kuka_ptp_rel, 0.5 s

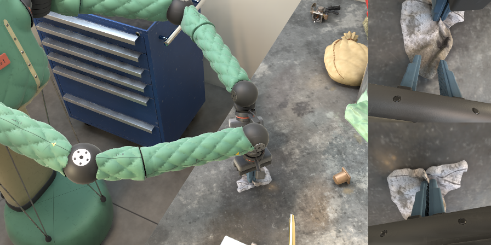R joints 74 0 -78 46 70 -87 83, 987 114 13, 0 -1 -100, -63 -78 0, 2. L joints 65 42 -72 84 83 -58 -22, 937 195 26, 28 -45 -85, -85 -52 0, 29. Torso joints 707. Camera 1302 -731 1310, -37 56 -75, 87 48 -7

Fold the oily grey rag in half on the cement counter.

R: PTP_REL {A1 0.00, A2 -0.05, A3 0.01, A4 -0.12, A5 0.00, A6 0.01, A7 -0.06}
R: GRIP(0.0)
L: PTP_REL {A1 -0.48, A2 -0.33, A3 0.04, A4 -0.68, A5 -0.20, A6 0.47, A7 -0.51}
L: GRIP(17.5)
